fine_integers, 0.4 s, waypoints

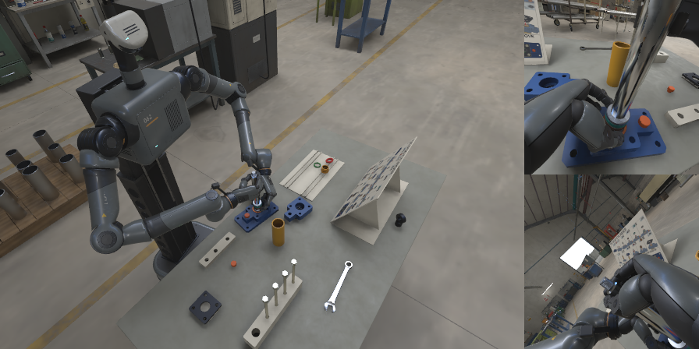R 432 90 1012, -19 98 -1, 98 20 1, 0, tips 17 39 122, 24 53 123, 6 46 122, -14 44 57. L 438 80 832, -25 -65 -71, -96 26 10, 22, tips 16 -20 123, 26 -73 125, 6 -45 64, -14 -42 57. Base. Camera 863 -628 1839, -35 62 -70, 90 44 -6
43165,9019,101151,-10650,-13142,-10676,0,1699,3921,12151,2402,5253,12296,560,4630,12247,-1366,4412,5700,43850,7984,83154,15183,-18944,5040,2191,1636,-2024,12348,2584,-7258,12530,560,-4472,6384,-1351,-4241,5674,0,0,0

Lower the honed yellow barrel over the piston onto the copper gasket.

43075,9085,101254,-10641,-13005,-10695,0,1997,5785,11384,2350,4232,11905,560,4182,12001,-1338,4228,5625,43871,8004,83152,15190,-18944,5049,3804,1630,-893,12346,2696,-8281,12531,560,-4322,7212,-1344,-4084,6341,0,8,1
